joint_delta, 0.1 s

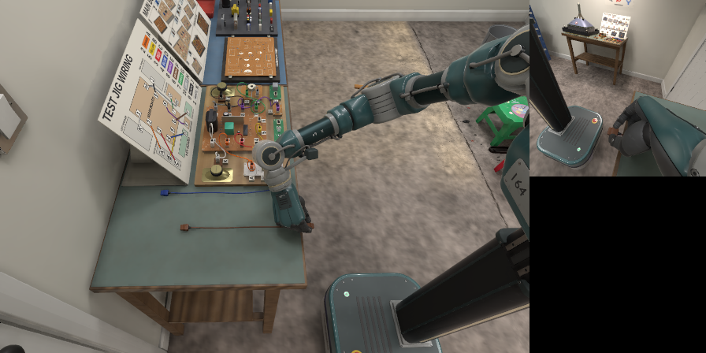R joints 18 39 -36 85 -92 89 119, 347 -155 793, -48 1 -87, 0 100 0, 3, tips 15 35 124, 16 60 125, 7 45 63, -10 43 56, -22 41 51. Torso joints 777. Base. Camera 482 216 1550, -3 -57 -82, -100 2 1

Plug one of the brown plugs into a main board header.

R492503503506500492493497t501511497i502489496m500500500r500500500l500500500 B500500500
